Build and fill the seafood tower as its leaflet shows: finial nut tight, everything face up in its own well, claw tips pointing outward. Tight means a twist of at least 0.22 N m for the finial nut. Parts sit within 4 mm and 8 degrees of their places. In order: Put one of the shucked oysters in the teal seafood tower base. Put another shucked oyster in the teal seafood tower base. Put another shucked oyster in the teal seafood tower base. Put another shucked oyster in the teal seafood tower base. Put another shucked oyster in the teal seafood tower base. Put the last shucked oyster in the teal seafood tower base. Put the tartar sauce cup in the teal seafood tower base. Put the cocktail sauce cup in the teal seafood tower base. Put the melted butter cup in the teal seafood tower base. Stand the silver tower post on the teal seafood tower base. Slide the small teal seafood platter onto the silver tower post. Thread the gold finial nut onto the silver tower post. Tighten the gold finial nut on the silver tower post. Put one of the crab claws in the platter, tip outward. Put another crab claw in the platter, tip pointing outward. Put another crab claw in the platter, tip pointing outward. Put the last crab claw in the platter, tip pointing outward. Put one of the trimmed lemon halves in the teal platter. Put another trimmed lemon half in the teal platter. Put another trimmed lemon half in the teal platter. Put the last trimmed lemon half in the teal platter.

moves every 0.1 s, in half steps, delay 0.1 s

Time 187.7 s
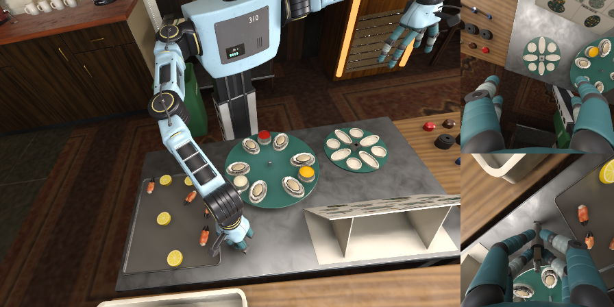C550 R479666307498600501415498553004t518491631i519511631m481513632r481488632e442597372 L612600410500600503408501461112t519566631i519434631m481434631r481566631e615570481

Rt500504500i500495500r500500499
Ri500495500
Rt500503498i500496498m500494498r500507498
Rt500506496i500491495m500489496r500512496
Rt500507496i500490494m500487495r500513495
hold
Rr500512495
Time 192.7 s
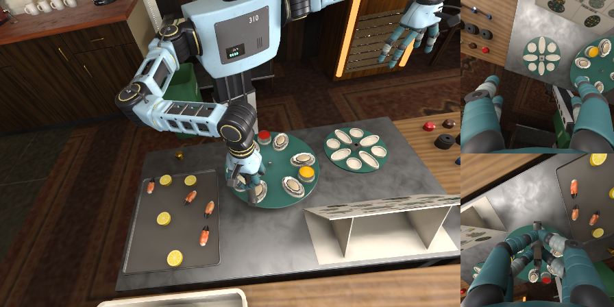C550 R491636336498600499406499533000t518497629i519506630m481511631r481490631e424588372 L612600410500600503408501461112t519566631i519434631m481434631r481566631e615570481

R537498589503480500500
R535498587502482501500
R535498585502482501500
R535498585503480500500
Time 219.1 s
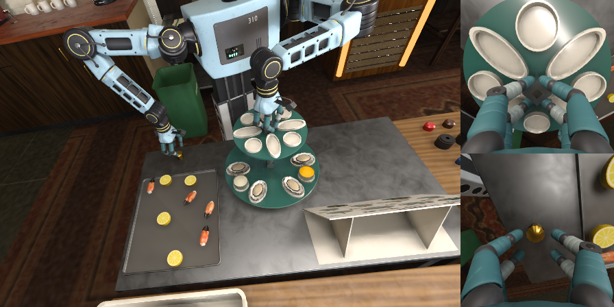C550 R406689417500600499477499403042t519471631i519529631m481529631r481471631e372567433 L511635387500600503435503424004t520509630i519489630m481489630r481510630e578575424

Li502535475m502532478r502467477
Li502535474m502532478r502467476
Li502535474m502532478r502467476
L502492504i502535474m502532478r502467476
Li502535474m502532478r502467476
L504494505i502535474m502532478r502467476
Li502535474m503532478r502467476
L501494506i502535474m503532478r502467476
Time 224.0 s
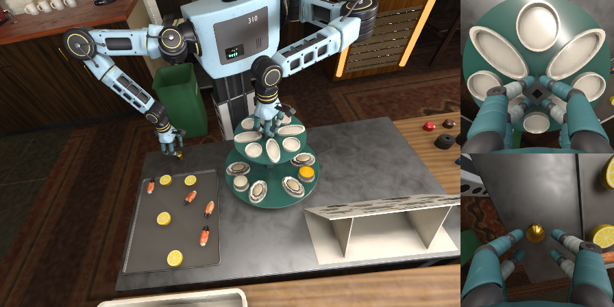C550 R406689417500600499477499403042t519471631i519529631m481529631r481471631e372567433 L511641388500600502435501424004t519510630i519489630m481489630r481510630e578578424

L502500504i503535474m503532478r503467476
L502500504i503535474m503532478r503467476
L502502504i503535474m503532478r503467476
L500500503i503535474m504532478r503467476
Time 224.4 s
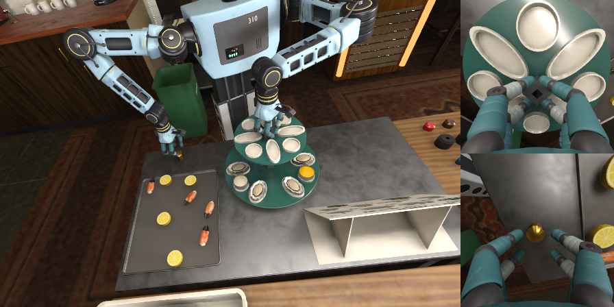C550 R406689417500600499477499403042t519471631i519529631m481529631r481471631e372567433 L511642388500600502435501424004t519510630i519489630m481489630r481510630e578579424

L500500503i503535474m504532478r503467476
Li503535474m504532478r503467476
Li503535474m504532478r503467476
Li503535474m504532478r503467476
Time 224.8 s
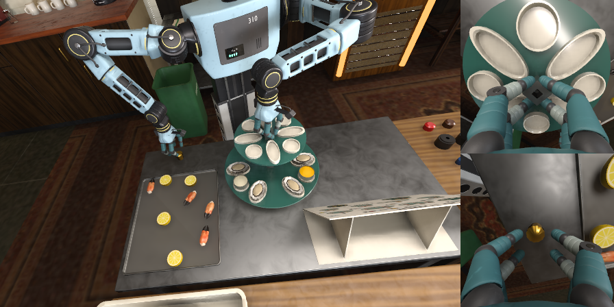C550 R406689417500600499477499403042t519471631i519529631m481529631r481471631e372567433 L511643388500600502435501424004t519510630i519489630m481489630r481510630e578579424

Li503535474m504532478r503467476
Li503535474m504532478r503467476
Li503535474m504532478r503467476
Li503535474m504532478r504467476
Li503535474m504532478r504467476
L502496504i503535474m504532478r504467476
L501498506i503535474m504532478r504467476
L501502506i503535474m504532478r504467476
L502502504i503535474m504532478r504467476
L500504503i504535474m504532478r504467476
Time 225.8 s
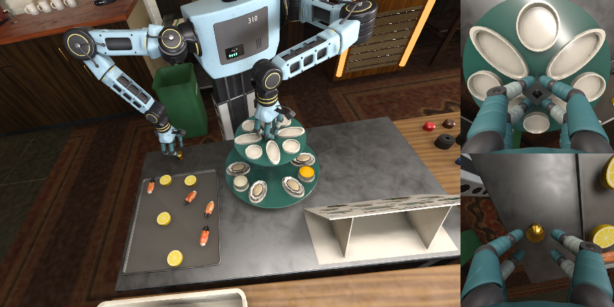C550 R406689417500600499477499403042t519471631i519529631m481529631r481471631e372567433 L511644388500600502435501424004t519510630i519489630m481489630r481510630e578579424

L500506503i504535474m504532478r504467476
L500508503i504535474m504532478r504467476
L500508503i504535474m504532478r504467476
L502506504i504535474m504532478r504467476
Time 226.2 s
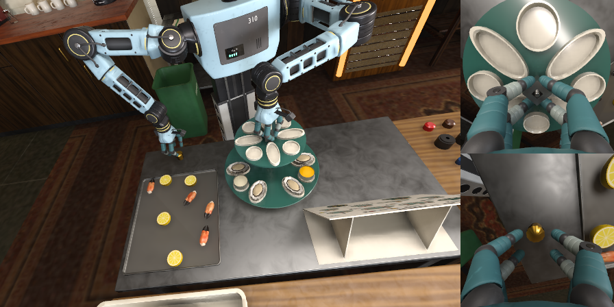C550 R406689417500600499477499403042t519471631i519529631m481529631r481471631e372567433 L511646388500600502435501424004t519510630i519489630m481489630r481510630e578580424

L502506504i504535474m504532478r504467476
L502506504i504535473m504532478r504467476
L502504504i504535473m504532478r504467476
L500504503i504535474m504532478r504467476
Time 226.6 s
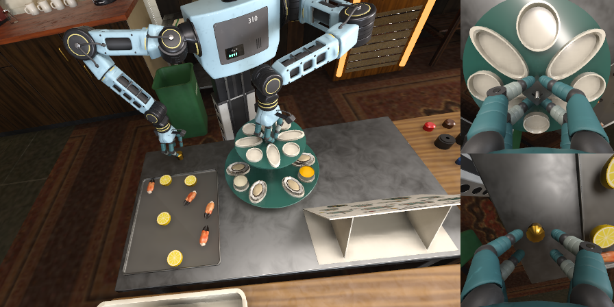C550 R406689417500600499477499403042t519471631i519529631m481529631r481471631e372567433 L511648388499600502435501424004t519510630i519490630m481489630r481510630e578581423

L502504504i504535474m504532478r504467476
L500506503i504535474m504532478r504467476
Li504535474m504532478r504467476
Li504535474m504532479r504467476
L502506504i504535474m504532479r504467476
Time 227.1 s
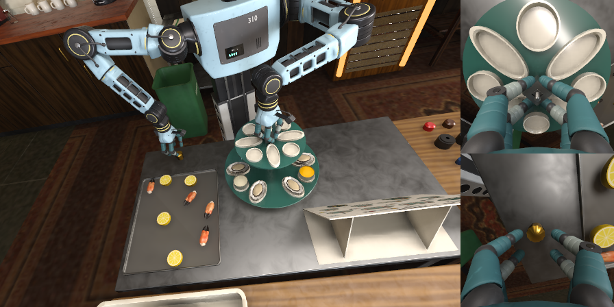C550 R406689417500600498477498403042t519471631i519529631m481529631r481471631e372567433 L511648388499600501435501424004t519510630i519490630m481490630r481510630e578581423

Li504535474m504532479r504467476
Li504535474m504532479r504467476
Li504535474m504532479r504467476
Li504535474m504532479r504467476
L502504504i504535474m504532479r504467476
L502500504i504535474m504532479r504467476
Lt499489496i502520489m502518491r502481490
L502498504t500499500i500500499m500500499r500499500
L502496504t500502500i500498500m500498500r500502500
Lt500504500i500496500m500496500r500504500
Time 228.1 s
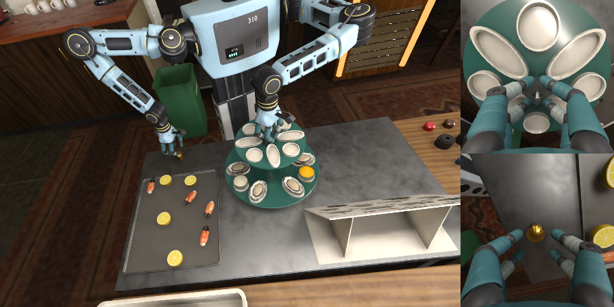C550 R406689417500600499477499403042t519471631i519529631m481529631r481471631e372567433 L511648388499600501435501424005t520510631i519489630m481489630r481511630e578581424

L502492504t499509500i500493500m500493500r500508500
L503486502t499510500i500492500m500491500r500509500
L502472501t499508500m500493501r500509501
L500458500t499503500i500497501m500497501r500503501
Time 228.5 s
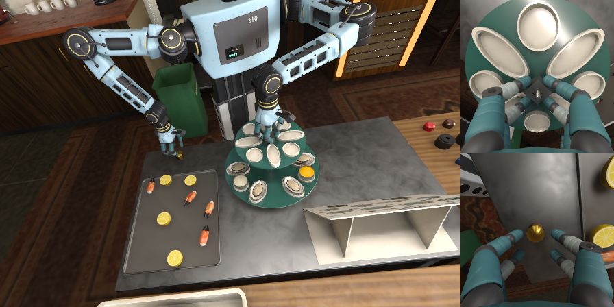C550 R406689417500600499477499403042t519471631i519529631m481529631r481471631e372567433 L511647388500600501435501424020t519518631i519482630m481482630r481518630e578581424

L502440501
L505422504t500499500
L517410507
L534406515
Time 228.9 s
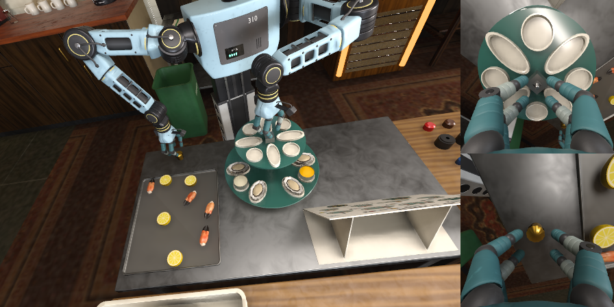C550 R406689417500600499477499403042t519471631i519529631m481529631r481471631e372567433 L512638387499600501435501424026t518521631i519479631m481479631r481521631e579577424

L555414523t500501500i500499500m500499500r500501500
L578428529
L591442534t500502500i500498500m500498500r500502500
L599452537
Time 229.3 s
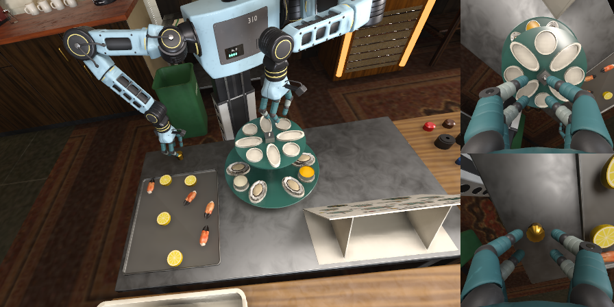C550 R406689417500600499477499403042t519471631i519529631m481529631r481471631e372567433 L519624390499600501435500424027t518522631i519479631m481479631r481521631e586571429

L601458538t500502500i500498500m500498500r500502500
L602462537m500498500
L602464537t500502500i500498500m500498500r500502500e562490575
L603464535m500498500
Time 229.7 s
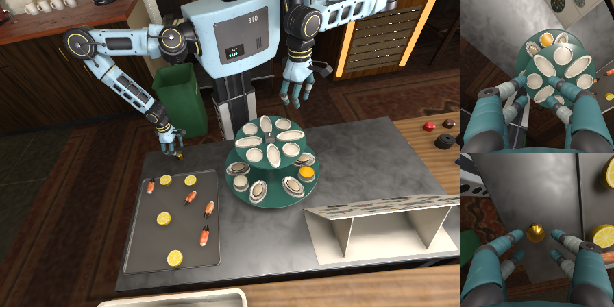C550 R406689417500600499477499403042t519471631i519529631m481529631r481471631e372567433 L536616396499600501435500424031t518524631i519477632m481477631r481523631e598569440

L605464536t500502500i500498500m500498500r500502500
L605468539
L608476539t500502500i500498500m500498500r500502500
L609484540503500500500
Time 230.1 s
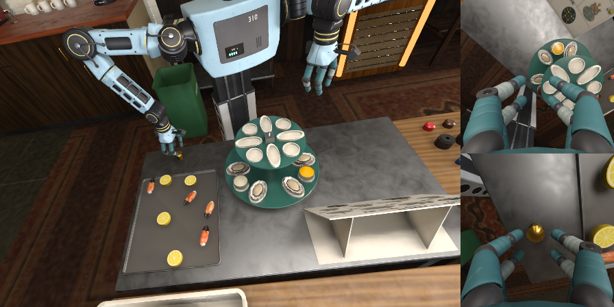C550 R406689417500600499477499403042t519471631i519529631m481529631r481471631e372567432 L553610401499600501435500424034t518526631i519475632m481475631r481525631e608568454

L611488538t500502500i500498500m500498500r500502500
L611490538
L608492539i500498500m500498500r500502500
L603492538t500501500
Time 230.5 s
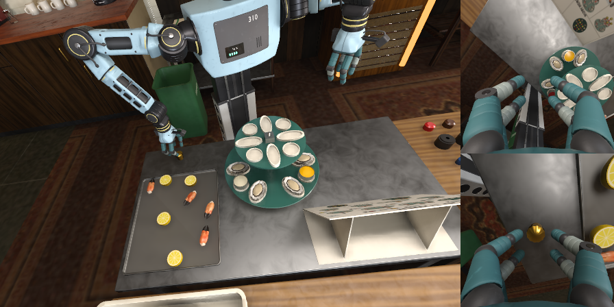C550 R406689417500600498477499403042t519471631i519529631m481529631r481471631e372567432 L571607407498600501435500424038t518527631i519473632m481473631r481527631e614571468

L592494537t500501500r500502500
L577494531
L560494526
L546494518
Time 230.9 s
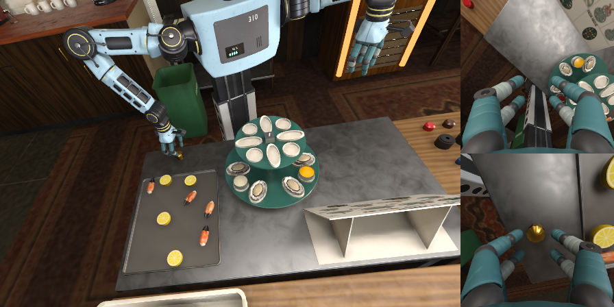C550 R406689417500600498477498403042t519471631i519529631m481529631r481471631e372567432 L587606413498600502435500424040t518528631i519472632m481472631r481528631e616573480

L531496512
hold
L505500504502500501500
L500500503
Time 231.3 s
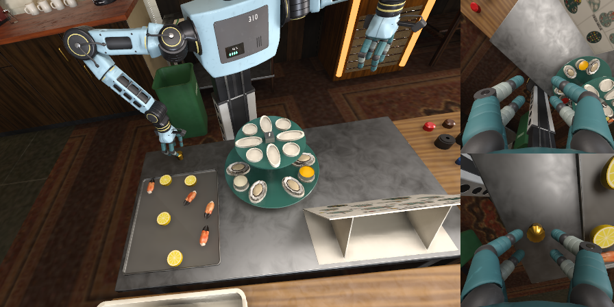C550 R406689417500600498477498403042t519471631i519529631m481529631r481471631e372567432 L593605415499600502435501424040t518529631i519472632m481472631r481529631e616574484

hold
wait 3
L497500500
hold
hold
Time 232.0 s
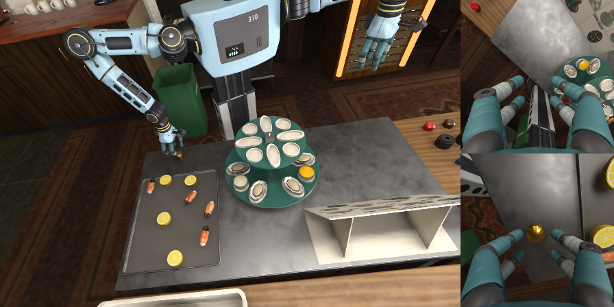C550 R406689417500600498477498403042t519471631i519529631m481529631r481471631e372567432 L593606415498600503435501424040t518529631i519472632m481472631r481529631e616574484

hold
hold
R500508503
R500518503
R502530504
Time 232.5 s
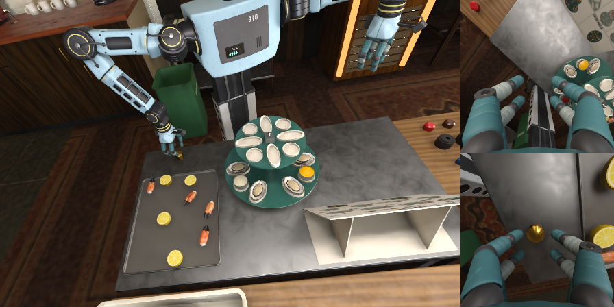C550 R406689417500600498477498403042t519471631i519529631m481529631r481471631e372567432 L593606415498600503435501424040t518529631i519472632m481472631r481529631e616574483

R502538504e497538480
R502540504 Le499494502
R502536501
R502528501
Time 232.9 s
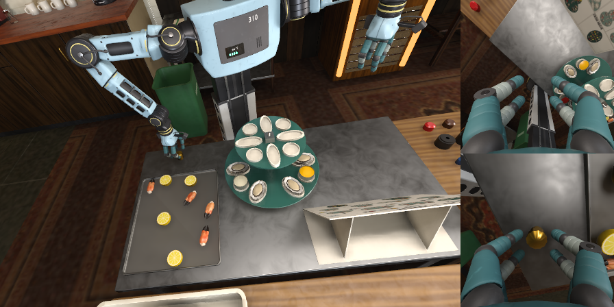C550 R407695418500600498477498403042t519471631i519529631m481529631r481471631e372573429 L593606415498600503435501424040t518529631i519472632m481472631r481529631e616574483

R500522503
hold
R499506502
hold
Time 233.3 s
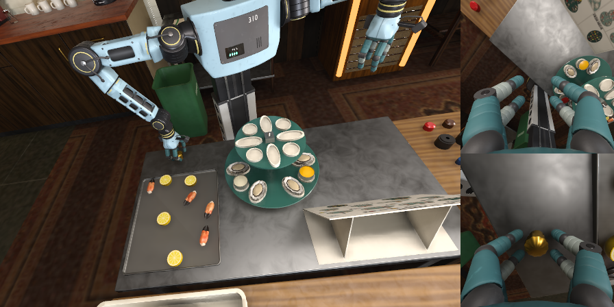C550 R407699418500600498477498403042t519471631i519529631m481529631r481471631e372577425 L593606415498600503435501424040t518529631i519472632m481472631r481529631e616573484

Rt500506500i500495500m500495500r500505500
hold
R500500503t500506500i500495500
Rt500506500i500495500m500495500r500505500
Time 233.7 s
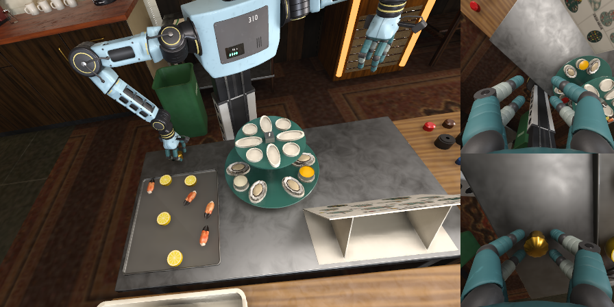C550 R407700418500600498477498403035t519475631i519526631m481526631r481474631e372577425 L593606415498600503435501424040t518529631i519472632m481472631r481529631e616573484

Rt500506500i500495500m500495500r500505500
Rt500506500i500495500r500505500
Rt500506500i500495500m500496500r500505500
Rt500501499i500495500m500496500r500505500
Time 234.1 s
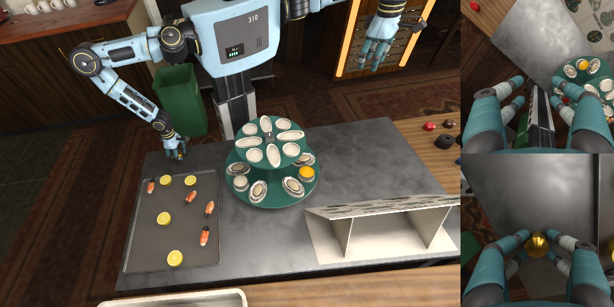C550 R407700418500600498477498403023t519482631i519521631m481521631r481479631e372577425 L593606415498600503435501424040t518529631i519472632m481472631r481529631e616573484

Ri500495500m500496500r500505500
Rt500499500i500495500m500501500r500499500
Rt500507498i500492497m500492497r500508497
Rt500517494i500479490m500478490r500523490
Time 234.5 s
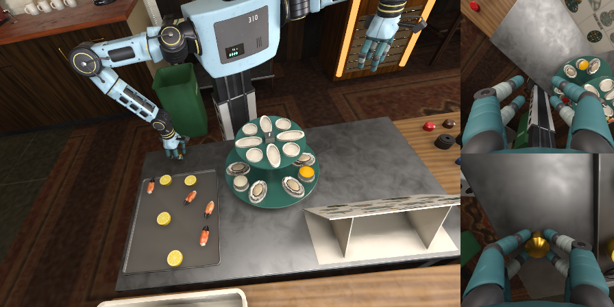C550 R407700418500600498477498403018t519483631i519517631m481519631r481481631e372577425 L593606415498600503435501424040t518529631i519472632m481472631r481529631e616573484

Rt500520491i500474486m500472487r500529486
Rt500516493
hold
Rt499513494m500474487
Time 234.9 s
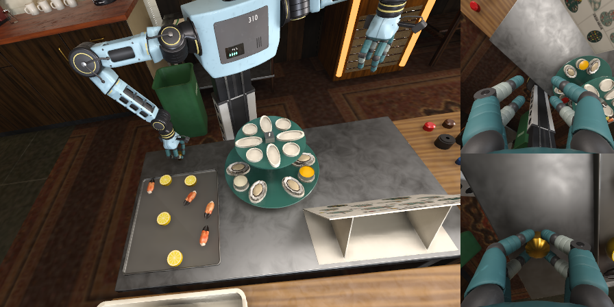C550 R407700418500600498477499403008t520489629i519513630m481517630r481484630e372577425 L593606415498600503435501424040t518529631i519472632m481472631r481529631e616573484

Rt498512494m500475488r500526487
hold
hold
R500488500
R501478498
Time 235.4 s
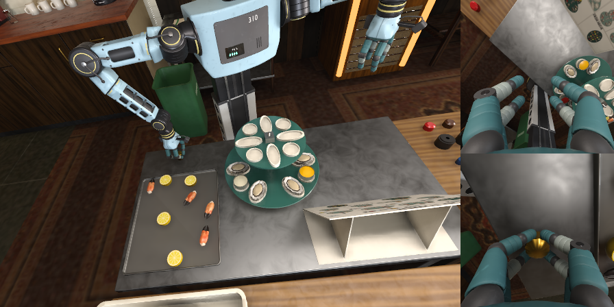C550 R407700418500600498477499403004t520491628i519512629m481517630r481484631e372577425 L593606415498600503435501424040t518529631i519472632m481472631r481529631e616573484

R503462492500498500500
R507452480500496500500
R519448457500490500500t498512494i500477488m500473487r500528486
R531450433500486500500t498515492i500474485m500470484r500531483
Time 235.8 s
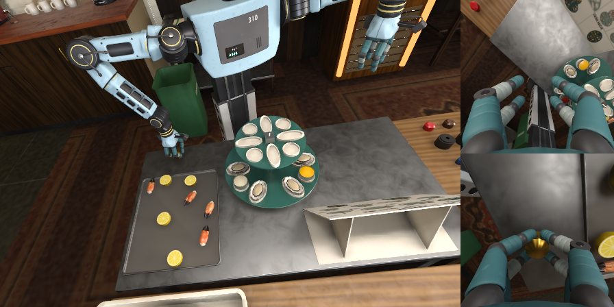C550 R408694415500600499479499402002t520492628i519511629m481517630r481484631e372573428 L593606415498600503435501424040t518529631i519472632m481472631r481529631e616573484

R541454413500480500500t498516491i500472482m500467480r500534479
R546456405500478500500t498517490i500471481m500466479r500536478e502512480
R547460401498476499500
R549460402498476499500
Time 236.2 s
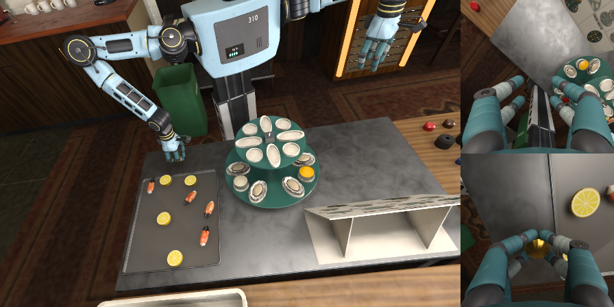C550 R415686401500600499490499401001t520493627i519510628m481516630r481484631e372571426 L593606415498600503435501424040t518529631i519472632m481472631r481529631e616573484

R552458404498476499500 L499498504
R556452409500476500500
R563442420500474500500
R568432433498470499500
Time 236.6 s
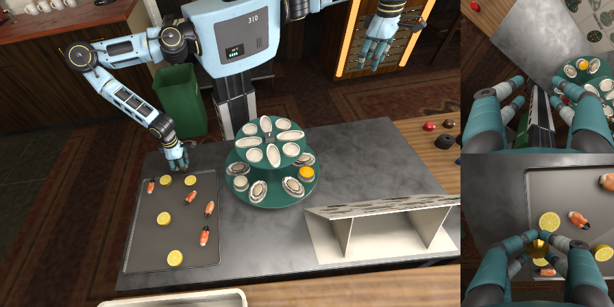C550 R423679385500600499504499400000t520493627i519510628m481516630r481484631e373576420 L593606415498600503435501424040t518529631i519472632m481472631r481529631e616574484

R575422451497468500500
R579418466497468500500
R580414474500468500500
R581414477500468500500
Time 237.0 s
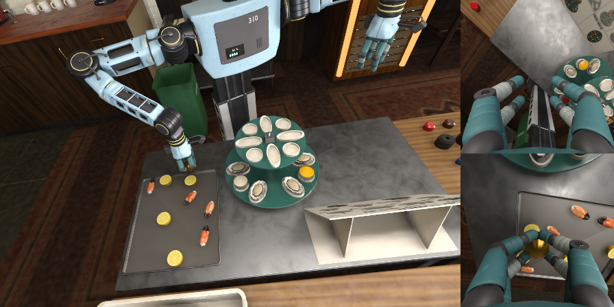C550 R436666376500600498522498402000t520494627i519509628m481516630r481484631e375580414 L593606415498600503435501424040t518529631i519472632m481472631r481529631e616574484

R579414476500468500500
R580416479500468500500
R581420484500466500500e543520430
R586424493500464500500
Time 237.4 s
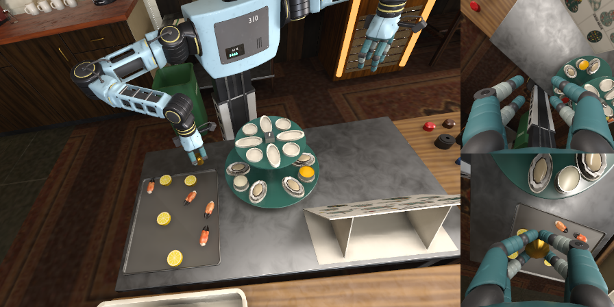C550 R450652372501600499540499408000t520494627i519509628m481516630r481484631e379584405 L593606415498600503435501424040t518529631i519472632m481472631r481529631e616574484

R590428501500462500500
R595432509500462500500
R597436516500460500500e579508421
R601440521498460499500
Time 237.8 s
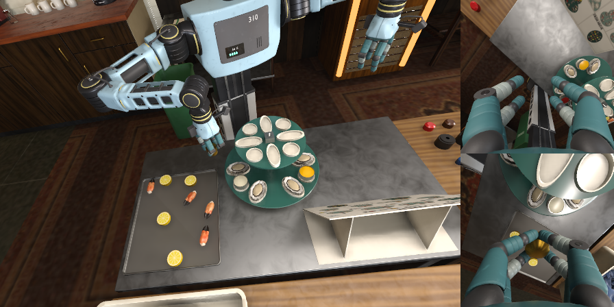C550 R466640372501600499559499419000t520494627i519509628m481516630r481483631e389587392 L593606415498600503435501424040t518529631i519472632m481472631r481529631e616573484

R603450525498458499500
R603462528501458498500
R603474532501458498500
R600484536501458498500
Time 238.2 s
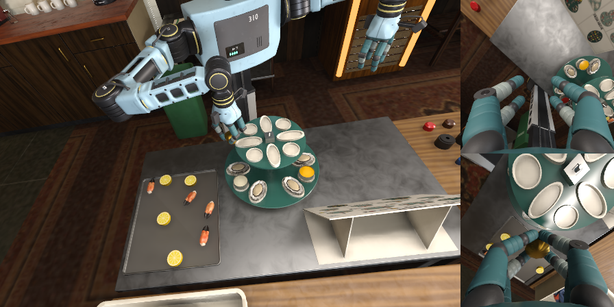C550 R483632376501600499577499436000t520494627i519509628m481516630r481483631e405588379 L593606415498600503435501424040t518529631i519472632m481472631r481529631e616573484

R602490540498458499500
R602494540498458499500
R599498537500462497500
R588504532501466498500
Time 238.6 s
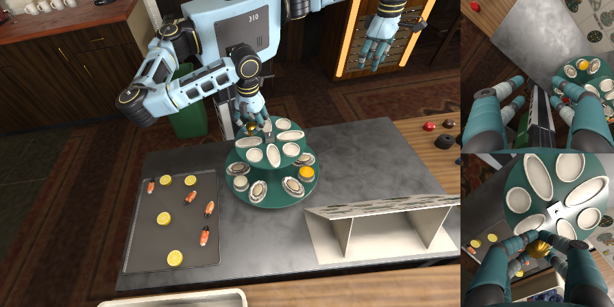C550 R501630382501600499590499456000t520494627i519509628m481516630r481483631e424589372 L593606415498600503435501424040t518529631i519472632m481472631r481529631e616573484

R568510525500472497500
R548516520500480497500
R526520512500488497500
R510518507
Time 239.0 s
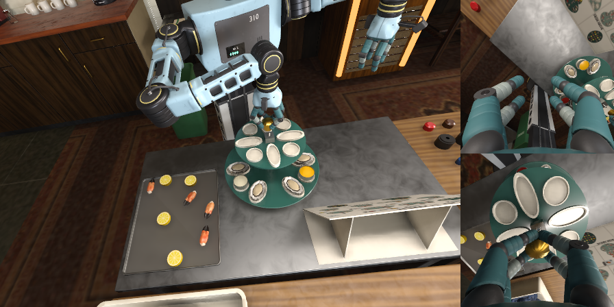C550 R513632387501600500596499471000t520494627i519509628m481516630r481483631e438590371 L593606415498600503435501424040t518529631i519472632m481472631r481529631e616573484

R500512503
R496506502
hold
hold
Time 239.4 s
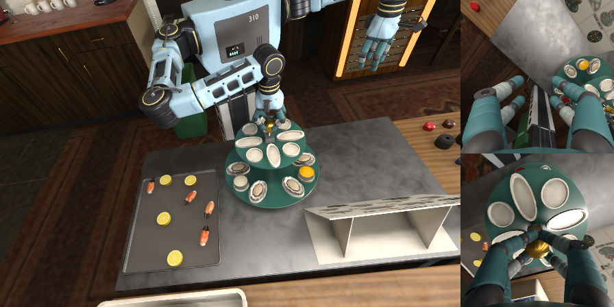C550 R514635387502600500596498472000t520494627i519509628m481516630r481483631e439591371 L593606415498600503435501424040t518529631i519472632m481472631r481529631e616573484

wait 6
R494502501
R492508501
R492512501
R494514501
